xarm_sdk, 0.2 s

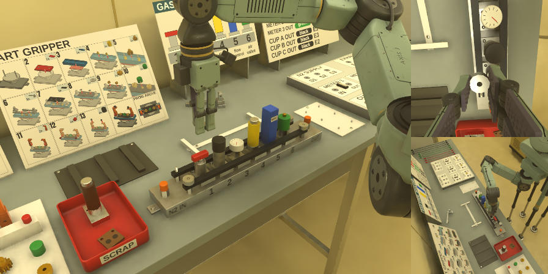R 618 115 158, 0 0 -100, -100 9 0, 22. Base. Camera 96 460 526, 69 -47 -55, -58 -81 -4
arm.set_servo_cartesian([618.5, 115.4, 158.0, 179.9, -0.2, -95.0])
arm.set_gripper_position(156)
base.move(0.0, 0.0, 0.0)

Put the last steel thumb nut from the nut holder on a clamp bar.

arm.set_servo_cartesian([619.3, 169.3, 141.0, 180.1, 0.3, -88.0])
arm.set_gripper_position(89)
base.move(-0.1, -0.1, 0.0)
